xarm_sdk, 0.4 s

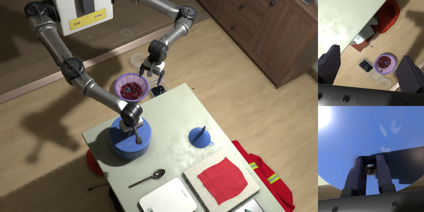R 719 -102 864, 0 0 -100, 0 -100 0, 20. L 520 128 894, 16 -26 -95, -85 -53 0, 92. Base. Camera 1282 -455 2227, -39 34 -86, 53 84 9
right.set_servo_cartesian([719.2, -101.8, 864.4, 180.0, 0.2, 0.0])
right.set_gripper_position(181)
left.set_servo_cartesian([519.8, 127.7, 893.7, 179.9, -17.9, -58.0])
left.set_gripper_position(828)
base.move(0.0, 0.0, 0.0)

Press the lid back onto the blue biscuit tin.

right.set_servo_cartesian([720.2, -101.4, 861.0, 180.0, 0.2, 0.0])
right.set_gripper_position(0)
left.set_servo_cartesian([519.9, 127.6, 893.7, 179.9, -17.9, -58.0])
